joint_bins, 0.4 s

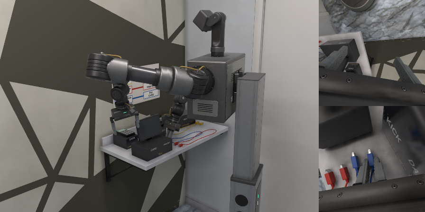R joints 72 51 -119 99 -24 -7 -118, 465 -285 20, 17 40 -90, 92 -40 0, 12. L joints 110 42 -117 126 -56 3 134, 444 214 266, 5 -24 -97, 63 76 -15, 110. Torso joints 894. Base. Camera -385 1411 784, 45 -85 -27, -89 -46 -3

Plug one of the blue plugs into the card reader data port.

129 139 125 124 127 144 108 0 128 128 128 127 128 128 127 255 128 128 128 128
